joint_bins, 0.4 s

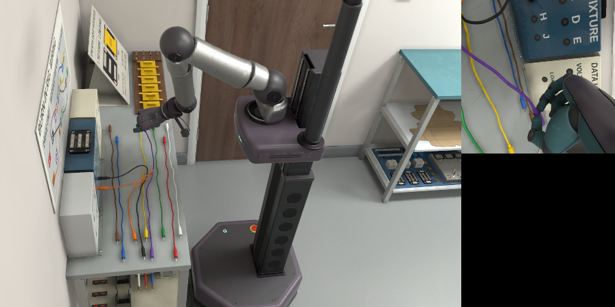R joints -2 62 -28 125 -15 -59 -19, 468 -180 99, 25 -53 -81, 92 38 4, 2, tips 18 34 107, 18 57 108, 7 45 62, -10 43 56, -22 41 51. Torso joints 858. Base. Camera 495 1208 1295, -20 -70 -68, -98 17 11

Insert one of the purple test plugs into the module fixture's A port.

120 108 128 130 78 121 126 0 128 130 127 128 127 127 128 128 128 128 128 128 128 128 128 128 128 128 128
